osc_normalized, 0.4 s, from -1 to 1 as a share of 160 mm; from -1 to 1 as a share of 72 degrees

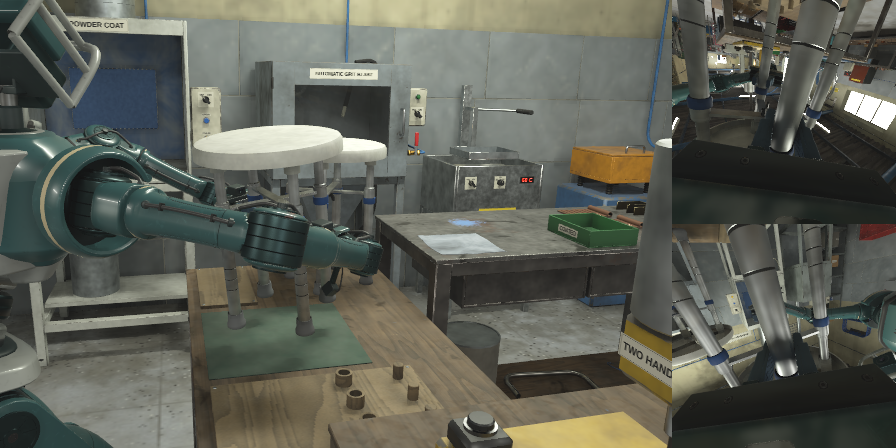R 441 -288 274, 16 99 0, -98 16 -10, 26. L 532 -114 281, -16 -99 0, 98 -16 10, 25. Base. Camera -476 -1082 607, 78 58 -25, 60 -80 2

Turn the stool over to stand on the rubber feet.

[0.017, 0.008, -0.129, 0.011, 0.056, 0.002, 1.00, 0.018, 0.001, -0.162, 0.012, 0.057, 0.002, 1.00, 0.000, 0.000, 0.000]
